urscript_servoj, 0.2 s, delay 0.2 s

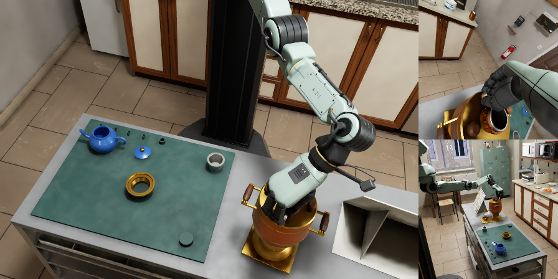R joints -36 73 24 -37 -92 81, 780 355 275, 0 0 -100, 67 -74 0, 9, tips 19 42 149, 31 71 150, 7 70 149, -13 51 68. Torso joints 691. Base. Camera 1274 299 1093, -61 -18 -77, -33 94 4
servoj([-0.6234, 1.2704, 0.4180, -0.6432, -1.5975, 1.4156])
rq_move(235)
set_thumb([0.019, 0.042, 0.149])
set_index([0.031, 0.071, 0.150])
set_middle([0.007, 0.070, 0.149])
set_ring([-0.013, 0.051, 0.068])
set_torso([0.691])
set_base([0.000, 0.000, 0.0000])

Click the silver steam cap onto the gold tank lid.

servoj([-0.6214, 1.2588, 0.4395, -0.6427, -1.6030, 1.4081])
rq_move(255)
set_thumb([0.021, 0.053, 0.146])
set_index([0.030, 0.063, 0.148])
set_middle([0.007, 0.068, 0.148])
set_base([0.000, 0.000, -0.0001])
